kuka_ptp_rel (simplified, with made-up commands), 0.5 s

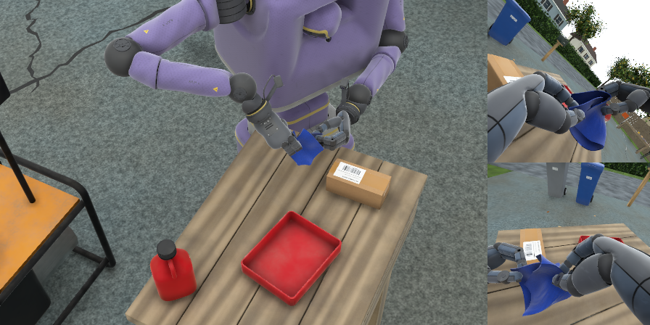R joints 105 86 -111 135 62 -47 78, 412 -287 960, -6 45 -89, 98 -14 -13, 2, tips 26 29 106, 26 47 106, 7 47 106. L joints 27 1 -59 91 18 -12 89, 408 -203 923, -14 -99 -3, -99 14 1, 0, tips 27 -32 105, 26 -46 105, 7 -46 105. Torso joints 328. Camera 1289 -881 2112, -58 30 -75, 52 85 -6

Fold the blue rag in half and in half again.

R: PTP_REL {A1 -18.98, A2 0.49, A3 20.29, A4 0.21, A5 0.66, A6 -1.75, A7 -1.25}
R: GRIP(0.0)
L: PTP_REL {A1 0.08, A2 0.01, A3 0.05, A4 0.49, A5 -0.49, A6 -0.47, A7 0.50}
SET_torso({t1 -2.3})
